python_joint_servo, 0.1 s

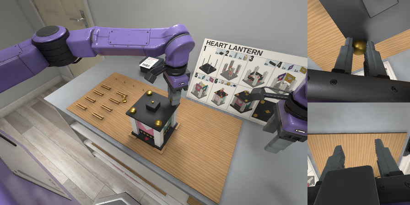R joints 119 66 57 91 71 100 -111, 524 -408 191, 0 0 -100, -98 -18 0, 56. L joints 94 -5 87 60 61 108 171, 526 -99 189, 0 -1 -100, 63 77 0, 23. Torso joints 781. Base. Camera 173 -265 580, 55 41 -73, 55 -83 -5
right.servo_j([2.078, 1.146, 0.990, 1.583, 1.231, 1.753, -1.931])
right.gripper.move(0.056)
left.servo_j([1.648, -0.081, 1.523, 1.050, 1.061, 1.889, 2.981])
left.gripper.move(0.023)
torso.move(0.781)
base.move(0.000, 0.000, 0.000)

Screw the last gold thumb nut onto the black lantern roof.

right.servo_j([2.077, 1.146, 0.996, 1.583, 1.226, 1.762, -1.933])
left.servo_j([1.561, -0.030, 1.639, 1.148, 0.883, 1.917, 3.013])
left.gripper.move(0.000)
torso.move(0.780)
